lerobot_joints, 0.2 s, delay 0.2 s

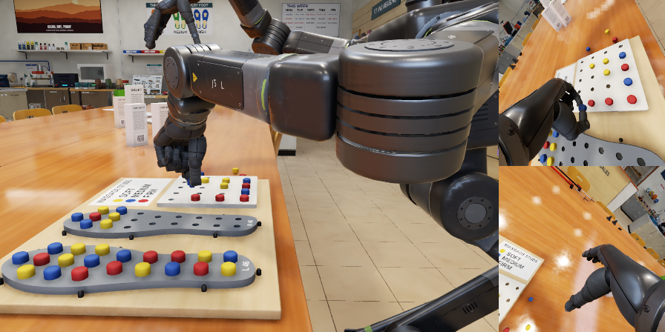R joints 112 27 -64 86 -113 102 -129, 582 -117 323, 0 0 -100, 100 0 0, 96, tips 15 -12 123, 21 106 124, 4 106 125, -13 107 122, -28 104 102. L joints 78 56 -69 110 87 -61 -12, 488 164 53, 0 0 -100, -47 88 0, 4, tips 17 -33 106, 18 -60 108, 7 -45 63, -10 -43 56, -22 -42 50. Torso joints 180. Camera 346 770 230, 6 -97 -22, -100 -6 1
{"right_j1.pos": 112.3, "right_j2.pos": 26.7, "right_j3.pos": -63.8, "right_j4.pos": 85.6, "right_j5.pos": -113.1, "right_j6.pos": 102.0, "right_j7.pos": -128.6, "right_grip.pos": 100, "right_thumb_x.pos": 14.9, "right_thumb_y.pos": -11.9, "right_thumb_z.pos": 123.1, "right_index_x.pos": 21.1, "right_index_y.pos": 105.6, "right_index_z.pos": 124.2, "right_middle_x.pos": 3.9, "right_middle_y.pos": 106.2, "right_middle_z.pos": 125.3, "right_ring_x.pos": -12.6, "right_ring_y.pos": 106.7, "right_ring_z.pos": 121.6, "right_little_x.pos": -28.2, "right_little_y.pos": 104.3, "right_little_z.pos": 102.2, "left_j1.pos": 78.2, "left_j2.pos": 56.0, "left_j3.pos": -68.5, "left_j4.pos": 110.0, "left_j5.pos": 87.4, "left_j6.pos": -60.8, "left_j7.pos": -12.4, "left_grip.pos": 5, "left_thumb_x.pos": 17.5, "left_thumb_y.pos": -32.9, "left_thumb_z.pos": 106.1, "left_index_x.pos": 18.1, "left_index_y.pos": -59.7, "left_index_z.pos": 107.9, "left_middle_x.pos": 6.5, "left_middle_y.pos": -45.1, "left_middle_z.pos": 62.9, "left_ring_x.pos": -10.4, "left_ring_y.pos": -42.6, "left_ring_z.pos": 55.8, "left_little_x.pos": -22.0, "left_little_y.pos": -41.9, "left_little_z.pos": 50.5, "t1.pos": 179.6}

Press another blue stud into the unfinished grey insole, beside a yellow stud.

{"right_j1.pos": 112.3, "right_j2.pos": 26.7, "right_j3.pos": -63.8, "right_j4.pos": 85.6, "right_j5.pos": -113.1, "right_j6.pos": 102.0, "right_j7.pos": -128.6, "right_grip.pos": 100, "right_thumb_x.pos": 14.9, "right_thumb_y.pos": -11.9, "right_thumb_z.pos": 123.1, "right_index_x.pos": 21.1, "right_index_y.pos": 105.6, "right_index_z.pos": 124.3, "right_middle_x.pos": 3.9, "right_middle_y.pos": 106.2, "right_middle_z.pos": 125.3, "right_ring_x.pos": -12.6, "right_ring_y.pos": 106.7, "right_ring_z.pos": 121.6, "right_little_x.pos": -28.2, "right_little_y.pos": 104.3, "right_little_z.pos": 102.2, "left_j1.pos": 79.2, "left_j2.pos": 55.0, "left_j3.pos": -67.0, "left_j4.pos": 93.2, "left_j5.pos": 100.4, "left_j6.pos": -66.1, "left_j7.pos": -37.3, "left_grip.pos": 0, "left_thumb_x.pos": 17.7, "left_thumb_y.pos": -39.5, "left_thumb_z.pos": 103.2, "left_index_x.pos": 19.3, "left_index_y.pos": -52.1, "left_index_z.pos": 104.2, "left_middle_x.pos": 6.5, "left_middle_y.pos": -44.3, "left_middle_z.pos": 63.6, "left_ring_x.pos": -10.7, "left_ring_y.pos": -42.8, "left_ring_z.pos": 55.6, "left_little_x.pos": -21.2, "left_little_y.pos": -41.0, "left_little_z.pos": 51.1, "t1.pos": 179.7}
